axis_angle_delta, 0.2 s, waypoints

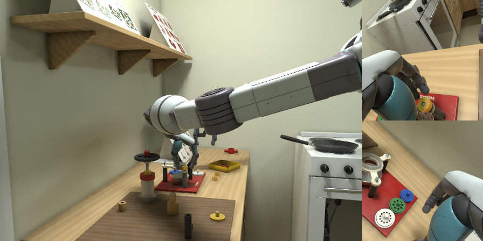R 728 -358 164, 0 0 -100, 93 38 0, 38, tips 22 18 153, 21 98 155, 8 54 93. L 732 -78 116, 0 -1 -100, 69 72 -1, 35, tips 21 -31 153, 34 -86 154, 9 -86 154. Base. Camera 281 1089 457, 37 -92 -12, -93 -37 -1

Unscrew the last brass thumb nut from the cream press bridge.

right position: 0.0 0.0 0.0; gripper: 3.8; thumb: 0.0 0.0 0.0; index: 0.0 -0.1 0.0; middle: 0.0 0.0 0.0
left position: 0.0 0.1 0.0; rotation: 0.13 0.01 -0.99 8.1; gripper: 3.5; thumb: 0.0 0.0 0.0; index: 0.0 0.1 0.0; middle: 0.0 0.0 0.0
base: 0.0 0.0 0.0
